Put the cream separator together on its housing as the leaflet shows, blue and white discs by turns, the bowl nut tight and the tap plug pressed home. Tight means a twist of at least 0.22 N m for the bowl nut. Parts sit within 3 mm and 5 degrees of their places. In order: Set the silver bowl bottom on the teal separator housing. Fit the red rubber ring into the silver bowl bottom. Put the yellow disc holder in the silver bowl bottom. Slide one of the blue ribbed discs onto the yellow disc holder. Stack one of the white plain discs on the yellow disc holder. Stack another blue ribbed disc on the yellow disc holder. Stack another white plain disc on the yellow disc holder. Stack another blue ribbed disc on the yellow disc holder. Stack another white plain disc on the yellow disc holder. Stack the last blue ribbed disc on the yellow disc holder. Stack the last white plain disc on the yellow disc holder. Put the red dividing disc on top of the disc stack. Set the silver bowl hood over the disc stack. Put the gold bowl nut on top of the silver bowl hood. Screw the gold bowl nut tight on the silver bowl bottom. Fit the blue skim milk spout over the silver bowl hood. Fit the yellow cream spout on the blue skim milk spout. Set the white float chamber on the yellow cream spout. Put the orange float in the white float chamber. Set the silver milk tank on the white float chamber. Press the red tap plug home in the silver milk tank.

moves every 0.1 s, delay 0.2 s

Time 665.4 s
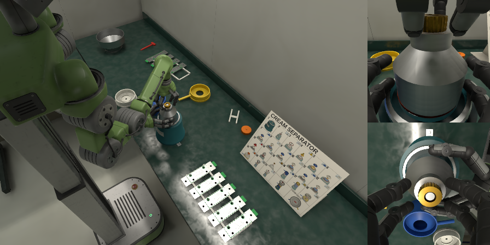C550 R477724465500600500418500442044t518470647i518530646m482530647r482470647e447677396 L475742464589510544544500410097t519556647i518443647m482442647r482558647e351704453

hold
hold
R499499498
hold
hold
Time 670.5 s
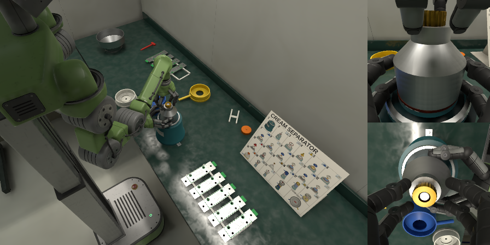C550 R476724465500600500418500442044t518470647i518530646m482530647r482470647e447677395 L475743464589510544544500410082t517549646i518452646m482452646r482550646e351704453

Lt501478498i500529496m500529496r500471496
Lt501475498i500532496m500533496r500466496
Lt501476497i500533495
Lt500477498i500531497m500530497r500469497
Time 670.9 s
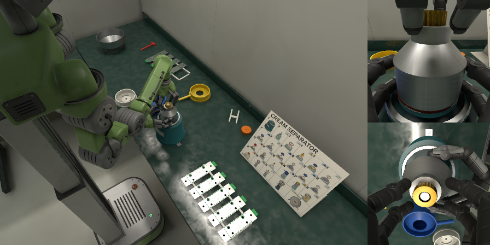C550 R477724465500600500418500442044t518470647i518530646m482530647r482470647e447677395 L475743464589510544544500410082t518550647i518452646m482452646r482550646e351704453

Lr500470497
Lt500475498i500533496m500533496r500467497
Li500534495m500533495r500467496
Lt501477497i500531495m500531496r500468496
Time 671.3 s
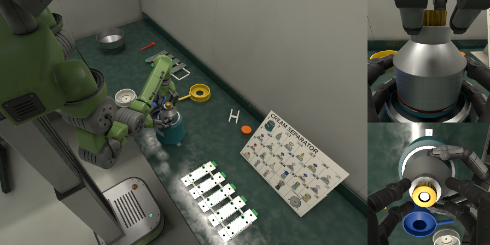C550 R476724465500600500418500442044t518470647i518530646m482530647r482470647e447677395 L475743464589510544544500410083t518550647i518451646m482451647r482550646e351704453

Li500533496
Li500531496
Lt501478498i500530497m500529497r500470497
Li500530497m500530497r500469497
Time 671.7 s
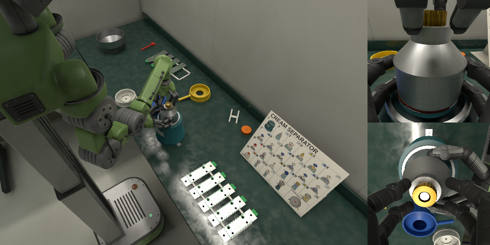C550 R476724465500600500418500442044t518470647i518530646m482530647r482470647e447677395 L475743464589510544544500410081t518549647i518453646m482452646r482549646e351705453

hold
Li500531496m500530496
Lt500477497i500532495m500532495r500468496
Lt500473497i500537495m500536495r500464496
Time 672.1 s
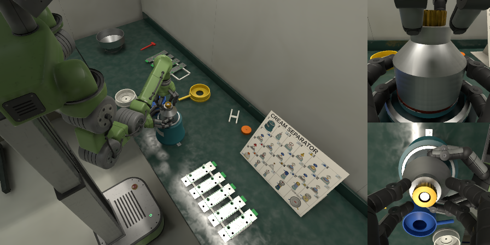C550 R476724465500600500418500442044t518470647i518530646m482530647r482470647e447677395 L475743464589510544544500410080t518549647i518453646m482452646r482549646e351705453

L502498499i500538495
L501498499m500537495
L501498499
L500498498r500464496
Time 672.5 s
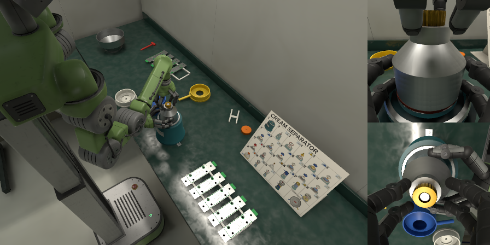C550 R477724465500600500418500442044t518470647i518530646m482530647r482470647e447677395 L475743464589510544544500410088t518552646i518448646m482448646r482552646e351704453

hold
L499498498
hold
hold
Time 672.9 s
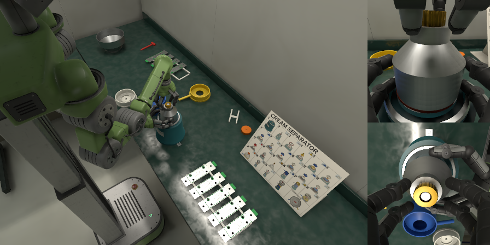C550 R477724465500600500418500442044t518470647i518530646m482530647r482470647e447677395 L475743464589510544544500410087t518552646i518448646m482448646r482551646e351704453

hold
Lt501473498
hold
R500498499500500501500
R502498499500500503500
R502497500499500504500
